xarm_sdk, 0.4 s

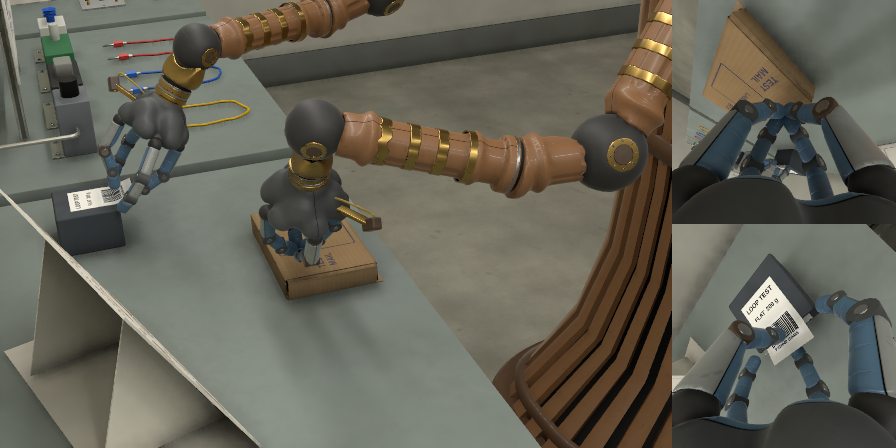R 977 -201 92, 57 0 -82, -82 0 -57, 11, tips 0 -11 175, 69 0 183, 0 21 179, -69 0 183. L 744 123 86, 0 -47 -88, 1 88 -47, 5, tips 0 12 177, 10 0 177, 0 -13 177, -10 0 177. Base. Camera 1083 1423 847, -26 -84 -47, -95 32 -4
right.set_servo_cartesian([976.7, -200.8, 91.7, -145.0, 0.1, -90.2])
right.set_gripper_position(50)
right.move_thumb(0.0, -10.5, 174.7)
right.move_index(68.5, 0.2, 182.8)
right.move_middle(0.4, 20.5, 179.5)
right.move_ring(-69.3, -0.1, 182.9)
left.set_servo_cartesian([743.7, 123.3, 86.2, -152.2, 0.1, 179.3])
left.set_gripper_position(22)
left.move_thumb(0.0, 11.8, 176.7)
left.move_index(10.0, -0.4, 176.7)
left.move_middle(0.0, -12.9, 176.8)
left.move_ring(-10.0, -0.4, 176.5)
base.move(0.0, 0.0, 0.0)

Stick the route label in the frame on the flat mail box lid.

right.set_gripper_position(25)
right.move_thumb(0.0, -5.7, 173.0)
right.move_index(68.9, 0.2, 182.9)
right.move_middle(0.4, 18.1, 179.5)
right.move_ring(-68.9, 0.0, 182.9)
left.set_servo_cartesian([743.8, 123.1, 86.2, -152.1, 0.1, 179.3])
left.set_gripper_position(0)
left.move_thumb(0.0, 7.7, 174.8)
left.move_index(3.7, -0.4, 172.8)
left.move_middle(0.0, -6.0, 172.8)
left.move_ring(-3.7, -0.4, 172.7)
base.move(-0.1, 0.0, 0.0)
